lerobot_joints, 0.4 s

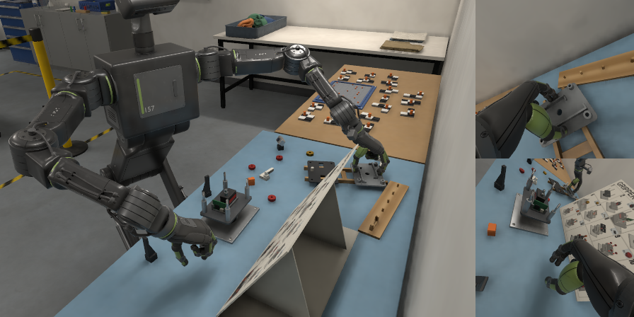R joints 85 39 -97 66 125 -62 -69, 560 -182 58, 0 0 -100, 10 100 0, 31, tips 15 24 125, 24 70 125, 6 69 125, -10 40 66, -21 39 59. L joints 96 61 -119 78 58 -54 80, 566 498 34, 0 0 -100, -71 -70 0, 62, tips 15 -8 124, 24 -85 125, 7 -85 125, -10 -40 66, -21 -39 59. Torso joints 374. Base. Camera 1116 -468 673, -69 52 -50, 61 79 -2
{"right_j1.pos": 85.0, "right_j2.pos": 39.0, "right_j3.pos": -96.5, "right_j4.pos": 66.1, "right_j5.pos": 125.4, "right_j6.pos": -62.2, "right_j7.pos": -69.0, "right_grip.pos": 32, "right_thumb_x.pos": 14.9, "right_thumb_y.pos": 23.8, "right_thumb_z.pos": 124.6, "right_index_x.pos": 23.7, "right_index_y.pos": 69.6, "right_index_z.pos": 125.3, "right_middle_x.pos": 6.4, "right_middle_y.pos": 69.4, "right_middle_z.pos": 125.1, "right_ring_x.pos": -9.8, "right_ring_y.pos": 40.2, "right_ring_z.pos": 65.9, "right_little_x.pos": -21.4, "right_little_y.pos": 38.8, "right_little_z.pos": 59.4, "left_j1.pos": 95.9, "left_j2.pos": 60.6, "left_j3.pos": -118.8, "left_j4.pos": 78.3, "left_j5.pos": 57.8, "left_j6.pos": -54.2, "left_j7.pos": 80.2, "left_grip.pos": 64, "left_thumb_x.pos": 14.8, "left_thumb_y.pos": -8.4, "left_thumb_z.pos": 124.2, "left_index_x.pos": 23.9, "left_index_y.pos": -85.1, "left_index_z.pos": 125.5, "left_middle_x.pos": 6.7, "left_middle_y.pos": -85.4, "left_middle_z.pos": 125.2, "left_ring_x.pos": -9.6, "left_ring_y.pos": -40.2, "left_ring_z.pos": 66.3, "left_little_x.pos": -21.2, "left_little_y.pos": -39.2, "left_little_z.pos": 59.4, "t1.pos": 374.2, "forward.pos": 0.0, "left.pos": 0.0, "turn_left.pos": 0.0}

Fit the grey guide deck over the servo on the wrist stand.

{"right_j1.pos": 85.0, "right_j2.pos": 38.9, "right_j3.pos": -96.5, "right_j4.pos": 66.1, "right_j5.pos": 125.4, "right_j6.pos": -62.2, "right_j7.pos": -69.0, "right_grip.pos": 32, "right_thumb_x.pos": 15.0, "right_thumb_y.pos": 23.9, "right_thumb_z.pos": 124.7, "right_index_x.pos": 23.7, "right_index_y.pos": 69.5, "right_index_z.pos": 125.3, "right_middle_x.pos": 6.4, "right_middle_y.pos": 69.5, "right_middle_z.pos": 125.0, "right_ring_x.pos": -9.8, "right_ring_y.pos": 40.1, "right_ring_z.pos": 65.9, "right_little_x.pos": -21.2, "right_little_y.pos": 38.8, "right_little_z.pos": 59.5, "left_j1.pos": 95.9, "left_j2.pos": 60.6, "left_j3.pos": -118.8, "left_j4.pos": 78.3, "left_j5.pos": 57.8, "left_j6.pos": -54.2, "left_j7.pos": 80.2, "left_grip.pos": 39, "left_thumb_x.pos": 14.9, "left_thumb_y.pos": -15.0, "left_thumb_z.pos": 124.2, "left_index_x.pos": 23.9, "left_index_y.pos": -78.3, "left_index_z.pos": 125.5, "left_middle_x.pos": 6.6, "left_middle_y.pos": -77.4, "left_middle_z.pos": 125.2, "left_ring_x.pos": -9.6, "left_ring_y.pos": -40.2, "left_ring_z.pos": 66.4, "left_little_x.pos": -21.1, "left_little_y.pos": -39.2, "left_little_z.pos": 59.3, "t1.pos": 374.2, "forward.pos": 0.0, "left.pos": 0.0, "turn_left.pos": 0.0}
